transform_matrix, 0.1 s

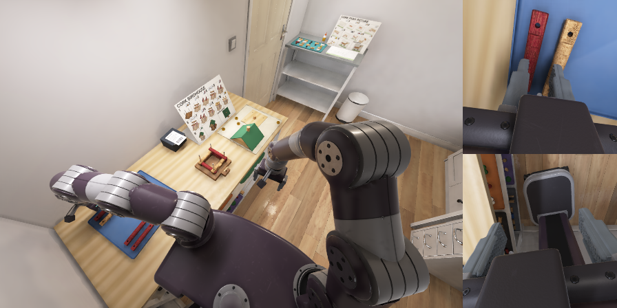R 347 34 251, 0 0 -100, 0 -100 0, 94. L -41 719 68, 2 9 -100, -1 -100 -9, 28. Base. Head 26 55. Camera 5 36 889, 52 25 -82, 44 -90 0
right matrix: 1.000 0.000 0.000 0.347 0.000 -1.000 -0.001 0.034 0.000 0.001 -1.000 0.251; gripper: 0.094
left matrix: 1.000 -0.007 0.016 -0.041 -0.009 -0.996 0.088 0.719 0.015 -0.088 -0.996 0.068; gripper: 0.028
base: 0.000 0.000 0.000
head: 0.458 0.954

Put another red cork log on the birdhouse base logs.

left matrix: 0.999 -0.052 0.005 -0.058 -0.052 -0.994 0.098 0.731 0.000 -0.098 -0.995 0.056
